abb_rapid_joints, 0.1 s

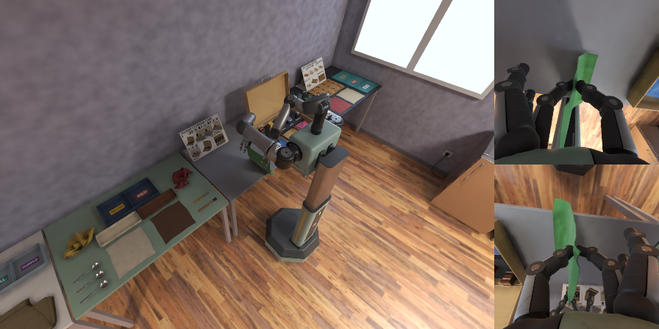R joints 98 -5 -113 114 -67 -11 103, 364 65 216, 16 4 -99, -24 97 0, 0, tips 0 -11 143, 23 77 145, 0 4 144, -23 77 145. L joints 98 9 -121 74 -63 15 -106, 600 72 214, 0 0 -100, 14 -99 0, 0, tips 0 7 144, 23 -77 145, 0 -6 149, -23 -78 145. Torso joints 893. Base. Camera -487 985 1618, 50 -41 -76, -64 -77 -1
T_ROB_R: MoveAbsJ [98.3,-4.6,-113.1,114.4,-67.5,-11.4,103.3], vmax, fine, tool0;
T_ROB_R: g_MoveTo 0.0;
T_ROB_R: Set_thumb [0.0,-11.3,143.3];
T_ROB_R: Set_index [23.0,77.4,145.1];
T_ROB_R: Set_middle [0.0,4.3,144.1];
T_ROB_R: Set_ring [-23.0,77.4,145.1];
T_ROB_L: MoveAbsJ [97.8,9.4,-121.2,74.1,-62.8,15.1,-105.8], vmax, fine, tool0;
T_ROB_L: g_MoveTo 0.0;
T_ROB_L: Set_thumb [0.0,6.6,144.3];
T_ROB_L: Set_index [23.0,-77.4,145.0];
T_ROB_L: Set_middle [0.0,-6.4,148.7];
T_ROB_L: Set_ring [-23.0,-77.6,144.9];
Set_torso [893.0];
Set_base [0.0,0.0,0.0];

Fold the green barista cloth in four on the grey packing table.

T_ROB_R: MoveAbsJ [97.7,-5.2,-113.4,113.5,-67.2,-11.7,103.1], vmax, fine, tool0;
T_ROB_R: Set_thumb [0.0,5.3,134.4];
T_ROB_R: Set_index [23.0,77.4,145.6];
T_ROB_R: Set_middle [0.0,-19.8,129.0];
T_ROB_R: Set_ring [-23.0,78.3,144.8];
T_ROB_L: MoveAbsJ [97.5,9.6,-121.5,73.9,-62.5,14.8,-106.1], vmax, fine, tool0;
T_ROB_L: Set_thumb [0.0,-14.2,133.1];
T_ROB_L: Set_index [23.0,-77.5,144.9];
T_ROB_L: Set_middle [0.0,29.6,124.8];
T_ROB_L: Set_ring [-23.0,-77.8,144.7];
Set_base [0.0,0.1,0.0];
